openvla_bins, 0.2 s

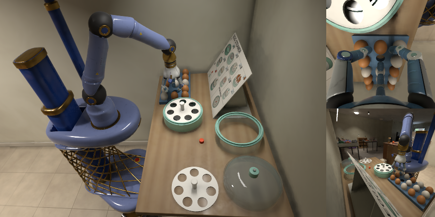R 58 -110 1143, 13 73 67, -81 -31 50, 45, tips 0 -31 146, 27 15 146, -26 15 146. Base. Camera 780, -13 -73 -67

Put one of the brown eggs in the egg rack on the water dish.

128 129 129 128 128 128 81 128 128 128 128 128 128 128 128 128 128 128 128
